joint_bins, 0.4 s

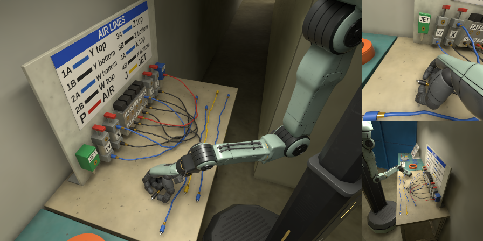R joints -80 -8 111 -19 -64 68, 199 471 -2, -20 40 -90, 92 39 -3, 10, tips 22 36 129, 23 77 130, 8 52 89, -13 49 80. Torso joints 705. Base. Camera -246 604 762, 66 -36 -66, -48 -88 0

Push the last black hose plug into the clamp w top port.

128 128 128 128 128 128 2 129 134 125 129 122 125 128 128 125 128 128 125 128 128 128 128
